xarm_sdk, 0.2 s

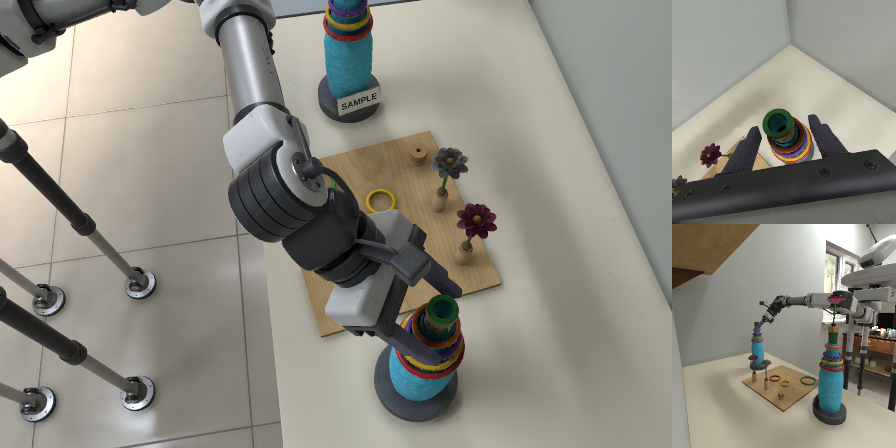R 795 -414 264, 61 -36 -71, -50 -86 0, 66. Camera 682 -585 817, 4 47 -88, 99 -14 -3
arm.set_servo_cartesian([795.2, -414.5, 263.6, 179.9, -45.1, -30.1])
arm.set_gripper_position(510)

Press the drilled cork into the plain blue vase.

arm.set_servo_cartesian([791.1, -411.8, 264.1, 179.9, -45.1, -30.0])
